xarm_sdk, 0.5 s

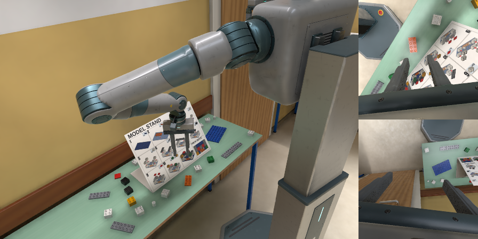R 454 -257 567, 0 0 -100, 0 100 0, 128. L 301 327 168, 0 0 -100, 52 85 0, 46. Base. Camera -449 701 853, 76 -39 -52, -49 -87 -8
right.set_servo_cartesian([454.2, -257.2, 566.7, 180.0, -0.1, -180.0])
right.set_gripper_position(850)
left.set_servo_cartesian([301.3, 326.6, 167.9, -179.9, -0.3, 148.4])
left.set_gripper_position(307)
base.move(0.0, 0.0, 0.0)

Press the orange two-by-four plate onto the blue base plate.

right.set_servo_cartesian([454.2, -257.3, 566.8, 180.0, 0.0, -180.0])
left.set_servo_cartesian([273.4, 313.3, 49.8, -180.1, 0.1, 145.6])
base.move(0.1, -0.1, 0.0)
